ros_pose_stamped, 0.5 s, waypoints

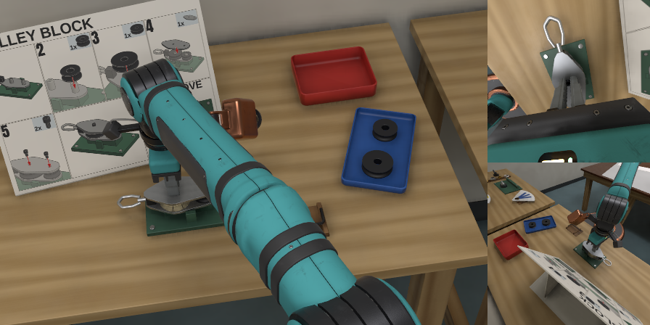R 581 -506 913, 0 0 -100, 38 -92 0, 9. Base. Camera 154 231 1877, 25 -63 -74, -95 -30 -6
pose: {position: {x: 0.5812, y: -0.5059, z: 0.9126}, orientation: {x: -0.981, y: -0.194, z: 0.002, w: 0.000}}
gripper: {position: 0.0086}
base: {forward: 0.0000, left: 0.0000, turn_left: 0.000}

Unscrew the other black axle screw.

pose: {position: {x: 0.5809, y: -0.5055, z: 0.9131}, orientation: {x: -0.672, y: -0.741, z: 0.000, w: -0.002}}
gripper: {position: 0.0005}
